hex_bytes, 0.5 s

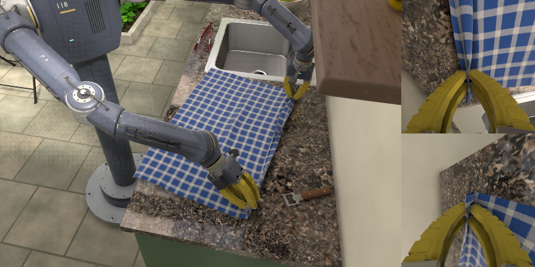R 153 807 469, 66 64 -40, -60 77 23, 1. L 380 820 979, 0 100 0, -91 0 42, 1. Camera 837, 0 73 68, 100 0 0

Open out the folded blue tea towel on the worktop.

8007DA7DF8197F680B9FD7FE7F3826800800800A08
